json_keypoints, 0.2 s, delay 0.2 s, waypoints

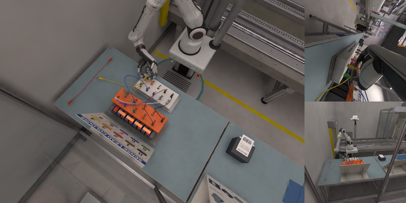R 477 -124 80, 90 29 -32, -31 95 -4, 3, tips 24 48 155, 26 84 156, 9 62 99, -14 59 87, -31 56 80. Base. Camera 943 160 1113, -32 -14 -94, -53 85 5
{"arm": {"points": [368.4, -158.2, 118.8, 480.4, -134.9, 80.8, 473.1, -112.7, 79.9], "thumb": [24.4, 48.3, 154.9], "index": [26.4, 84.3, 155.8], "middle": [8.8, 61.6, 99.0], "ring": [-14.5, 58.8, 86.8], "little": [-30.9, 56.3, 80.5]}, "base": [0.0, 0.0, 0.000]}

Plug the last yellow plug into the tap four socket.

{"arm": {"points": [368.0, -157.6, 117.9, 481.7, -138.8, 80.7, 471.3, -107.6, 79.3], "thumb": [24.2, 42.6, 154.9], "index": [24.4, 91.3, 156.8], "middle": [8.8, 61.7, 104.9], "ring": [-14.4, 57.9, 91.2], "little": [-30.0, 56.3, 82.5]}, "base": [0.0, -0.2, 0.000]}
